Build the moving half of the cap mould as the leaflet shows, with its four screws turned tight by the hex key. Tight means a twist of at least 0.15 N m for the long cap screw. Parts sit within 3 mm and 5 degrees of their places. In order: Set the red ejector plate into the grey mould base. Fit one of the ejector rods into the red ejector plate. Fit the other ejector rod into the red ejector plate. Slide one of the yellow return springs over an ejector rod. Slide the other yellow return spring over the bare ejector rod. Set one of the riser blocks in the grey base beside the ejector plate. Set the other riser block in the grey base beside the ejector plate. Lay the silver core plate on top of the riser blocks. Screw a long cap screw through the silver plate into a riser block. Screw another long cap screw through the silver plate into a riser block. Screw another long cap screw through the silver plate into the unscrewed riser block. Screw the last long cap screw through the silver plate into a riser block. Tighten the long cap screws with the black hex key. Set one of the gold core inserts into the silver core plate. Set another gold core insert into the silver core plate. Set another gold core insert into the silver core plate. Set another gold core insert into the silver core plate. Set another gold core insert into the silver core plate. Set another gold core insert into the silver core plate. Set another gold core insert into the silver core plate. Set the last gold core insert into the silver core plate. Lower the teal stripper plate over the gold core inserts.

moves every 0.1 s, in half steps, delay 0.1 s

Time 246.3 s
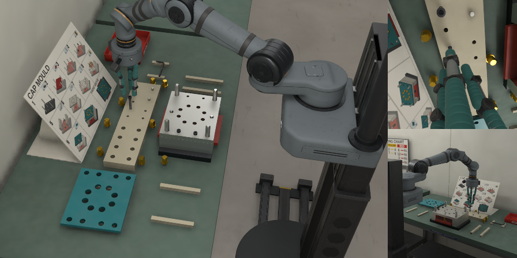C544 R452800606500600500593500536027e497700579

R500534500
R503524500499502501482
R500512500
R500504500501500501500
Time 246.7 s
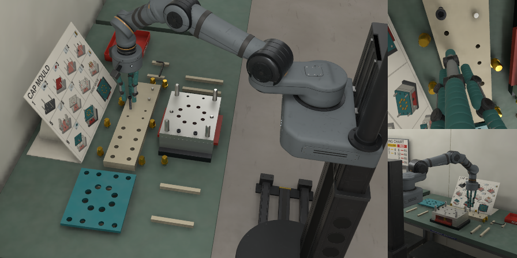C544 R452805606500600499594500535021e497704580

hold
hold
hold
R500498500
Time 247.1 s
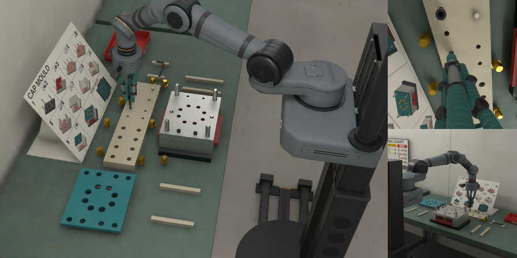C544 R452805606499600500594501535012e497703579

R500486500
R500470500
R500446500
R503428500499498499500e513462493
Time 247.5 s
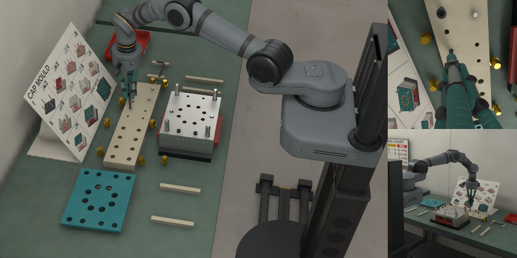C544 R452799606499600500594501535012e498699578

R507416501499494499500
R514412500500486500500
R535416500500468500500
R558426500500450497500
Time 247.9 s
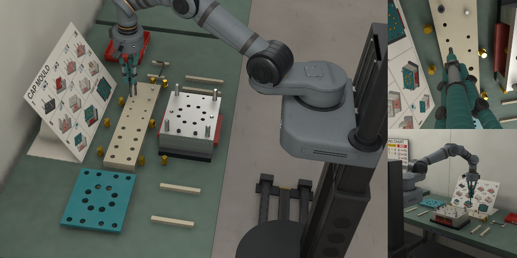C544 R456781606499600500589501546012e503686576

R575444502500434497500
R583466499499424499500
R588478500499418499500
R591482500500418497500
